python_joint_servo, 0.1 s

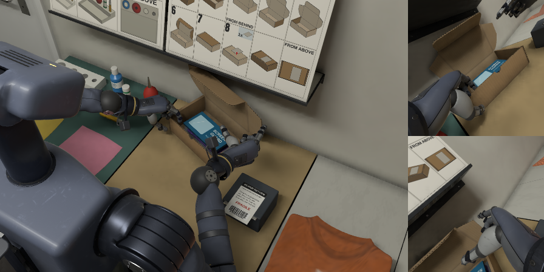R joints 6 21 -32 114 137 54 -36, 581 -144 188, 86 47 -20, 48 -87 1, 70, tips 15 -11 123, 15 105 124, 6 43 74, -10 40 66, -21 39 59. L joints 58 46 -90 88 44 -4 29, 595 115 54, 26 -34 -90, -69 59 -42, 24, tips 14 -20 124, 15 -74 126, 7 -43 75, -10 -40 66, -21 -39 60. Torso joints 748. Base. Camera -189 -482 1135, 56 34 -76, 50 -87 -2
right.servo_j([0.110, 0.359, -0.566, 1.989, 2.387, 0.938, -0.637])
right.gripper.move(0.070)
right.move_thumb(0.015, -0.011, 0.123)
right.move_index(0.015, 0.105, 0.124)
right.move_middle(0.006, 0.043, 0.074)
right.move_ring(-0.010, 0.040, 0.066)
right.move_little(-0.021, 0.039, 0.059)
left.servo_j([1.006, 0.794, -1.578, 1.527, 0.770, -0.074, 0.502])
left.gripper.move(0.024)
left.move_thumb(0.014, -0.020, 0.124)
left.move_index(0.015, -0.074, 0.126)
left.move_middle(0.007, -0.043, 0.075)
left.move_ring(-0.010, -0.040, 0.066)
left.move_little(-0.021, -0.039, 0.060)
torso.move(0.748)
base.move(0.000, 0.000, 0.000)

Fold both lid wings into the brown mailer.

right.servo_j([0.113, 0.342, -0.566, 1.988, 2.389, 0.967, -0.645])
right.gripper.move(0.071)
right.move_thumb(0.015, -0.012, 0.123)
right.move_index(0.015, 0.104, 0.124)
right.move_little(-0.021, 0.040, 0.059)
left.servo_j([0.997, 0.793, -1.572, 1.525, 0.766, -0.073, 0.501])
left.move_thumb(0.015, -0.020, 0.124)
left.move_index(0.015, -0.074, 0.125)
left.move_middle(0.007, -0.043, 0.074)
